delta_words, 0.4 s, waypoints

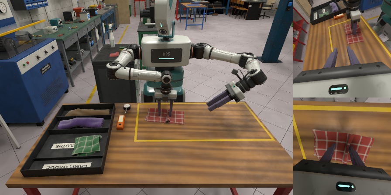R 100 701 914, 0 100 0, 99 0 -14, 57. L 324 556 785, -75 67 5, 14 9 99, 40. Base. Camera 1535, -1 53 85, 100 2 0

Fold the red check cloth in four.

R down 3 tipaway 0 close 12 L right 0 tipaway 0 B500500500
